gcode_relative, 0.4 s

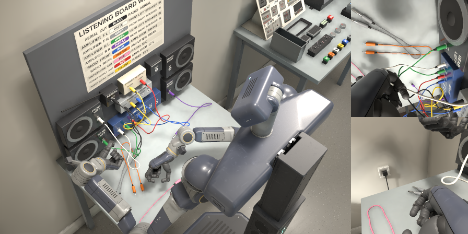R 325 176 88, -44 48 -76, 66 74 8, 13, tips 17 27 107, 17 67 108, 6 43 74, -10 40 66, -21 39 59. L 499 239 255, 35 -94 3, 9 6 99, 12, tips 18 -28 106, 18 -67 108, 7 -44 74, -10 -40 66, -21 -39 59. Base. Camera -272 718 1571, 42 -45 -79, -71 -70 2

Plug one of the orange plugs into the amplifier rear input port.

T1 G91 G1 X46.9 Y6.8 Z-23.5 A-2.4 B-8.3 C11.2 S12.7
T2 G91 G1 X0.6 Y0.5 Z-0.8 A0.0 B0.0 C0.0 S12.1
